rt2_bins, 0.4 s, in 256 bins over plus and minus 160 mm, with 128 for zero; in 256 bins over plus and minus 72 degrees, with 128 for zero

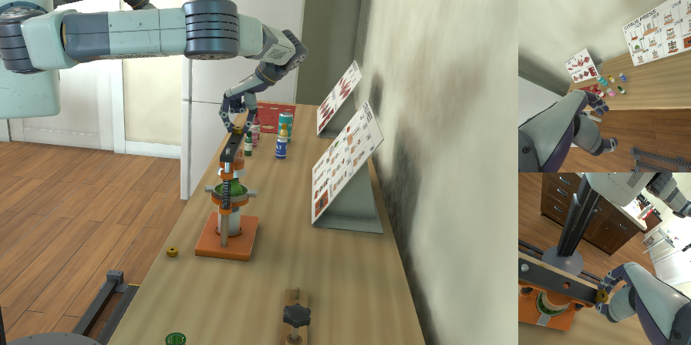R 523 -172 272, -1 -1 -100, -74 67 0, 19, tips 13 29 124, 24 63 126, 6 63 124, -10 40 64, -22 39 59. L 471 328 383, 0 0 -100, -100 0 0, 52, tips 15 -13 124, 24 -80 125, 7 -80 125, -10 -40 66, -21 -39 60. Base. Camera 34 -1243 636, 43 82 -38, 90 -44 7

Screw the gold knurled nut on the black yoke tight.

0 128 127 128 127 127 50 248 129 134 125 127 124 126 127 125 126 128 128 126 129 128 127 128 128 128 128 128 128 115 128 128 128 128 128 128 128 128 128 128 128 128 128 128 128 128 128 128
